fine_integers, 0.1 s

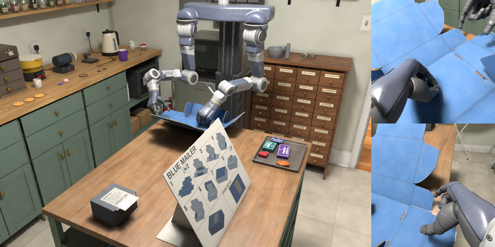R 444 -167 932, -10 59 -80, 99 -3 -14, 54, tips 16 0 124, 15 93 125, 6 44 74, -10 40 66, -21 39 59. L 386 33 895, -12 -33 -94, -96 28 2, 0, tips 18 -39 123, 17 -53 123, 7 -45 72, -10 -40 64, -21 -39 59. Base. Camera 1812 741 1685, -78 -44 -45, -48 88 -2
44376,-16734,93204,-18872,-17393,-4678,5357,1562,-9,12434,1482,9325,12512,649,4370,7406,-1010,4015,6604,-2109,3872,5940,38611,3332,89523,17047,-22600,2759,0,1831,-3913,12293,1676,-5265,12333,650,-4461,7203,-958,-4007,6385,-2097,-3877,5937,0,0,0

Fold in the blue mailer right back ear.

45453,-15693,91721,-19014,-17522,-3932,5401,1547,-5,12436,1488,9382,12518,647,4358,7329,-1013,4019,6538,-2078,3863,5931,38249,3345,88075,17037,-22590,2537,923,1080,-2862,12596,1477,-6320,12635,650,-4388,7318,-955,-3998,6536,-2072,-3876,5969,-16,1,4
